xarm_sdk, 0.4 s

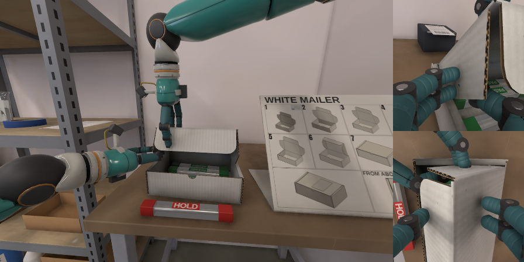R 559 -44 156, 15 -5 -99, 94 -31 16, 56, tips 0 -41 146, 12 33 146, -12 32 146. L 581 -1 97, 68 -71 -16, -70 -70 12, 0, tips 0 8 145, 12 -6 146, -12 -8 146. Base. Head -14 12. Camera 196 -23 244, 95 -24 -21, -24 -97 0
right.set_servo_cartesian([559.1, -44.1, 155.6, 170.8, -0.2, 71.8])
right.set_gripper_position(380)
right.move_thumb(0.0, -40.9, 146.1)
right.move_index(11.5, 32.7, 146.3)
right.move_middle(-11.5, 32.5, 146.4)
left.set_servo_cartesian([581.2, -1.2, 97.2, 142.1, -78.5, -7.8])
left.set_gripper_position(0)
left.move_thumb(0.0, 8.4, 145.0)
left.move_index(11.5, -6.3, 145.6)
left.move_middle(-11.5, -8.3, 146.0)
base.move(0.0, 0.0, 0.0)
head.move(-14.2, 12.2)

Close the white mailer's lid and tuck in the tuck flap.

right.set_servo_cartesian([561.6, -45.7, 151.6, 171.8, -0.2, 71.8])
right.set_gripper_position(333)
right.move_thumb(0.0, -33.2, 145.2)
right.move_index(11.5, 33.3, 146.2)
right.move_middle(-11.5, 33.1, 146.2)
left.set_servo_cartesian([579.7, -1.2, 97.6, 140.5, -78.5, -6.6])
left.set_gripper_position(3)
left.move_thumb(0.0, -16.6, 129.5)
left.move_index(11.5, 11.4, 136.4)
left.move_middle(-11.5, 9.2, 137.7)
base.move(0.2, -0.1, 0.0)
head.move(-14.2, 12.3)
